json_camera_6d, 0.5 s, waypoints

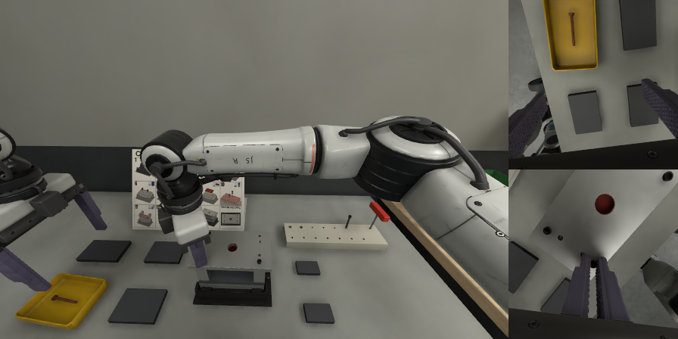R -123 199 384, 0 85 52, 47 46 -75, 9. L -400 181 378, 0 86 52, 3 -52 86, 128. Base. Camera 526, 0 -86 -51
{"right": {"position": [-0.123, 0.199, 0.384], "rotation": [0.881, -0.244, 0.407, 0.474, 0.458, -0.752], "gripper": 0.009}, "left": {"position": [-0.400, 0.181, 0.378], "rotation": [-1.000, -0.014, 0.027, 0.030, -0.517, 0.855], "gripper": 0.128}, "base": [0.000, 0.000, 0.000]}

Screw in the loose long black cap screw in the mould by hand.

{"right": {"position": [-0.123, 0.200, 0.384], "rotation": [0.903, 0.222, -0.369, -0.430, 0.467, -0.773], "gripper": 0.000}, "left": {"position": [-0.400, 0.181, 0.378], "rotation": [-1.000, -0.015, 0.027, 0.031, -0.512, 0.858], "gripper": 0.128}, "base": [0.000, 0.000, 0.000]}
